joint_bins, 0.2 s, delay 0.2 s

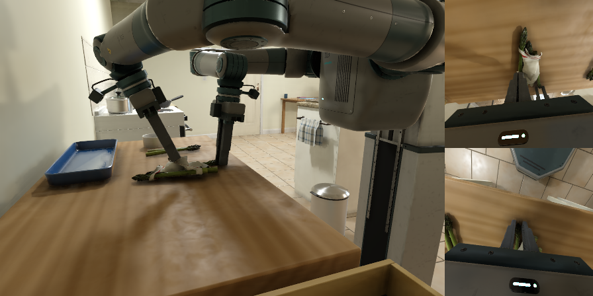R joints 92 15 -97 122 -100 85 -89, 467 17 18, 13 2 -99, -27 96 -1, 18. L joints 95 26 -98 81 117 -95 -114, 593 122 67, -40 -8 -91, 20 -98 0, 2. Torso joints 669. Base. Camera 539 742 235, -10 -96 -24, -99 11 -2

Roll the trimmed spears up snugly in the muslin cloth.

128 128 128 128 128 128 128 29 128 127 128 125 127 129 125 4 128 128 128 128
